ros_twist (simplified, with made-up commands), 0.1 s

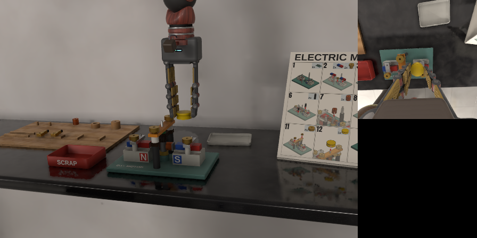R 447 -541 149, 0 1 -100, -28 -96 -1, 38. Camera -516 -565 376, 97 4 -26, 3 -100 -5

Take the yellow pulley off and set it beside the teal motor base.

twist: {linear: {x: 0.039, y: -0.198, z: -0.105}, angular: {x: 0.00, y: 0.00, z: 0.00}}
gripper: {position: 0.032}
